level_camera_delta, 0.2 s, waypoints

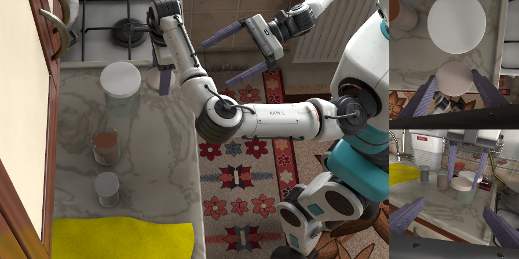R 119 1426 1009, -87 26 -42, -44 0 90, 128. L -34 1425 958, -5 100 -5, -23 3 97, 76. Camera 2478, 3 87 49, 100 -4 0

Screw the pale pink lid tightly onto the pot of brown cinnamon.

R500500500 L482451479497484503490
